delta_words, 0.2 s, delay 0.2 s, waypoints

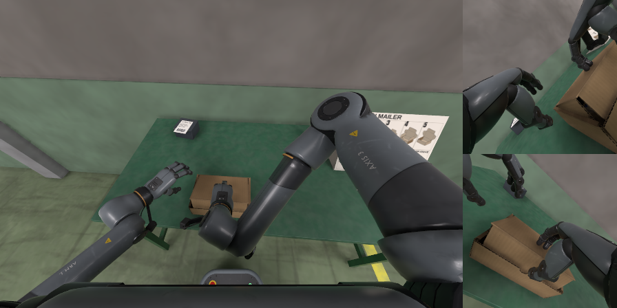R -40 550 251, 1 98 20, 8 -20 98, 55, tips 17 12 123, 27 83 125, 6 84 124, -13 40 67. L -189 522 319, 31 78 54, -50 62 -61, 64, tips 17 -7 124, 27 -87 125, 6 -87 124, -16 -87 121. Base. Head 0 49. Camera 674, 0 75 66, 100 0 0

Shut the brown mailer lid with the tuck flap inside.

R down 3 near 3 tipnear 4 close 2t500500500i500499500m500496500r500500501 L left 14 up 1 away 16 tipaway 1 ccw 4 tipright 2 close 1t501500500i500500500m500500500r500500500 B500500500 E499501
